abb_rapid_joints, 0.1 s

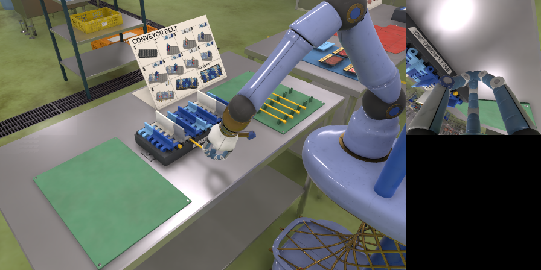R joints -53 31 7 111 -48 34 -22, 391 367 45, 42 -1 -91, -45 87 -21, 0, tips 0 -7 147, 5 3 147, -5 3 147. Torso joints 530. Base. Camera -133 914 725, 56 -54 -62, -69 -72 0
MoveAbsJ [-53.2,30.9,6.5,111.2,-47.7,34.2,-22.0], vmax, fine, tool0;
g_MoveTo 0.0;
Set_thumb [0.0,-6.6,146.7];
Set_index [5.5,2.5,147.4];
Set_middle [-5.1,3.0,147.2];
Set_torso [529.7];
Set_base [0.0,0.0,0.0];

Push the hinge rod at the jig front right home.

MoveAbsJ [-52.4,31.2,6.6,110.5,-47.6,34.1,-22.9], vmax, fine, tool0;
g_MoveTo 29.2;
Set_thumb [0.0,15.4,132.2];
Set_index [-23.0,-13.5,123.4];
Set_middle [23.4,-13.5,123.3];
Set_base [0.0,-0.2,0.0];
